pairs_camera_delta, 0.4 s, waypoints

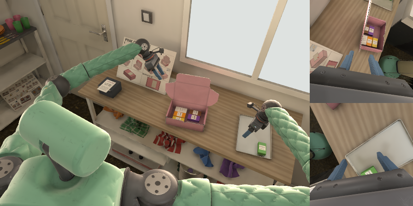R 511 146 1292, -19 57 80, 64 -55 54, 90. L 37 -167 1430, 52 73 43, -29 63 -72, 45. Base. Camera 1136, -1 -71 -71

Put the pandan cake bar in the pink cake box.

R: position x=+84 y=+71 z=-6 rotation rx=-0.2 ry=-14.6 rz=-14.3 | L: position x=+0 y=+0 z=+0 rotation rx=+0.0 ry=-0.1 rz=+0.0 | base forward=+0 left=+0 turn_left=+0.0
